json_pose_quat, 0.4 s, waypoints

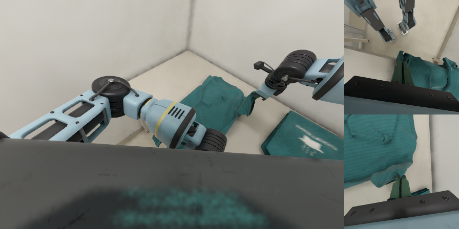R 535 -373 964, 33 -18 -93, 69 -62 36, 3. L 218 -68 866, -10 10 -99, 67 74 1, 3. Base. Camera 142 5 1372, 53 4 -85, 7 -100 0
{"right": {"position": [0.535, -0.373, 0.964], "rotation": [0.152, 0.894, 0.406, 0.114], "gripper": 0.003}, "left": {"position": [0.218, -0.068, 0.866], "rotation": [0.064, -0.359, -0.931, -0.030], "gripper": 0.003}, "base": [0.000, 0.000, 0.000]}

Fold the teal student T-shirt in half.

{"right": {"position": [0.566, -0.337, 0.957], "rotation": [0.144, 0.890, 0.410, 0.138], "gripper": 0.005}, "left": {"position": [0.231, -0.053, 0.867], "rotation": [0.056, -0.357, -0.931, -0.051], "gripper": 0.004}}
